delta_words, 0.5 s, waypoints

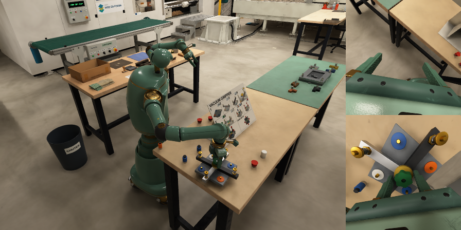R 198 863 845, -2 100 0, 19 0 -98, 54. L 168 676 1855, 60 79 -15, -25 0 -97, 110. Base. Camera 953, -2 55 84, 100 5 0

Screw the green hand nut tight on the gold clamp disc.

R away 1 tipaway 0 close 28 L right 0 B500500500
